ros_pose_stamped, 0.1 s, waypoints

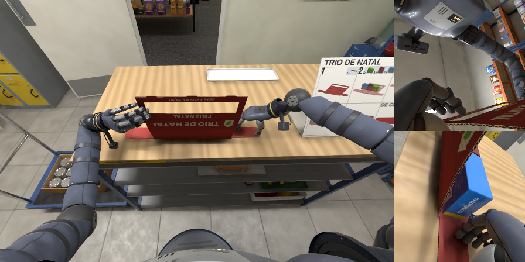R 522 -249 917, 0 0 -100, 48 88 0, 60, tips 14 10 124, 21 84 125, 4 84 125, -13 85 122, -27 86 109. L 493 127 1083, 34 -92 18, 86 23 -45, 34, tips 15 -27 124, 21 -69 126, 4 -83 125, -12 -89 122, -27 -71 109. Base. Head -5 52. Camera 124 -5 1457, 61 -5 -79, -8 -100 0
right_pose: {position: {x: 0.5221, y: -0.2493, z: 0.9173}, orientation: {x: 0.250, y: 0.968, z: 0.002, w: 0.002}}
right_gripper: {position: 0.0596}
right_thumb: {thumb_x: 0.0141, thumb_y: 0.0097, thumb_z: 0.1243}
right_index: {index_x: 0.0207, index_y: 0.0844, index_z: 0.1255}
right_middle: {middle_x: 0.0038, middle_y: 0.0842, middle_z: 0.1251}
right_ring: {ring_x: -0.0129, ring_y: 0.0846, ring_z: 0.1218}
right_little: {little_x: -0.0274, little_y: 0.0863, little_z: 0.1092}
left_pose: {position: {x: 0.4933, y: 0.1268, z: 1.0831}, orientation: {x: 0.233, y: 0.598, z: -0.574, w: 0.509}}
left_gripper: {position: 0.0344}
left_thumb: {thumb_x: 0.0151, thumb_y: -0.0267, thumb_z: 0.1239}
left_index: {index_x: 0.0209, index_y: -0.0691, index_z: 0.1255}
left_middle: {middle_x: 0.0040, middle_y: -0.0832, middle_z: 0.1253}
left_ring: {ring_x: -0.0122, ring_y: -0.0888, ring_z: 0.1215}
left_little: {little_x: -0.0275, little_y: -0.0714, little_z: 0.1092}
base: {forward: 0.0000, left: 0.0000, turn_left: 0.000}
head: {pan: -0.082, tilt: 0.915}

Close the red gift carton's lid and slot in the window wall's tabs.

right_pose: {position: {x: 0.5219, y: -0.2500, z: 0.9147}, orientation: {x: 0.253, y: 0.968, z: -0.001, w: 0.000}}
right_gripper: {position: 0.0592}
right_thumb: {thumb_x: 0.0143, thumb_y: 0.0104, thumb_z: 0.1244}
right_index: {index_x: 0.0206, index_y: 0.0840, index_z: 0.1256}
right_middle: {middle_x: 0.0045, middle_y: 0.0843, middle_z: 0.1252}
right_ring: {ring_x: -0.0129, ring_y: 0.0845, ring_z: 0.1218}
right_little: {little_x: -0.0275, little_y: 0.0869, little_z: 0.1092}
left_pose: {position: {x: 0.4967, y: 0.1261, z: 1.0810}, orientation: {x: 0.209, y: 0.626, z: -0.581, w: 0.477}}
left_gripper: {position: 0.0000}
left_thumb: {thumb_x: 0.0186, thumb_y: -0.0575, thumb_z: 0.1112}
left_index: {index_x: 0.0204, index_y: -0.0525, index_z: 0.1199}
left_middle: {middle_x: 0.0040, middle_y: -0.0689, middle_z: 0.1227}
left_ring: {ring_x: -0.0122, ring_y: -0.0838, ring_z: 0.1215}
left_little: {little_x: -0.0274, little_y: -0.0720, little_z: 0.1092}
base: {forward: 0.0000, left: 0.0000, turn_left: -0.001}
head: {pan: -0.087, tilt: 0.915}
